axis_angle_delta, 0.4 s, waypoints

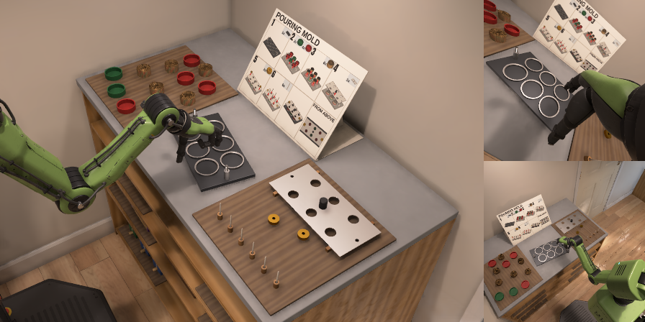R 566 -119 113, 0 0 -100, 99 12 0, 96, tips 15 -12 123, 23 106 124, 6 106 125, -10 40 66. Base. Camera 89 -1103 1120, 38 61 -69, 85 -52 1

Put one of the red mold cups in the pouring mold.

position: 0.0 0.0 0.0; thumb: 0.0 0.0 0.0; index: -0.1 0.0 0.0; middle: 0.0 0.0 0.0; ring: 0.0 0.0 0.0
base: 0.0 0.0 14.1
